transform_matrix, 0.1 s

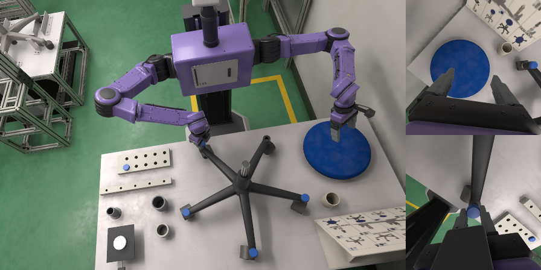R 360 -110 152, 0 0 -100, 77 -64 -1, 31. L 458 472 251, 36 21 -91, 50 -86 0, 84. Base. Camera 862 -68 1211, -45 -3 -89, 13 99 -9
right matrix: 0.639 0.769 -0.004 0.360 0.769 -0.639 0.003 -0.110 0.000 -0.005 -1.000 0.152; gripper: 0.031
left matrix: 0.785 0.503 0.361 0.458 0.457 -0.864 0.211 0.472 0.418 -0.001 -0.908 0.251; gripper: 0.084
base: 0.000 0.000 0.000

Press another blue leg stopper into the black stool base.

right matrix: 0.639 0.770 -0.004 0.361 0.770 -0.639 0.003 -0.112 0.000 -0.005 -1.000 0.144; gripper: 0.001
